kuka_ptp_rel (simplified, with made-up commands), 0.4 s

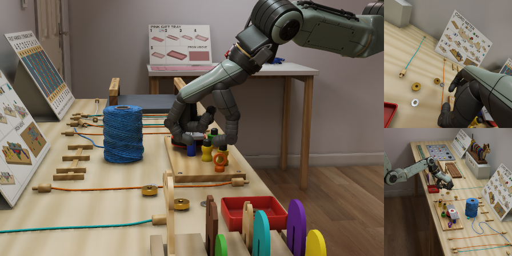R joints -42 15 84 -29 -75 53, 563 325 87, 0 0 -100, 99 -16 0, 19, tips 22 29 128, 23 81 130, 8 53 89, -13 49 79. Torso joints 771. Camera 514 1228 318, 7 -97 -21, -100 -8 1

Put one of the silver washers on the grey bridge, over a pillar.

PTP_REL {A1 -5.34, A2 5.33, A3 -11.72, A4 -4.16, A5 0.28, A6 11.73}
GRIP(19.3)
SET_thumb({thumb_x 0.1, thumb_y 1.5, thumb_z -0.6})
SET_middle({middle_x 0.0, middle_y 0.0, middle_z -0.4})
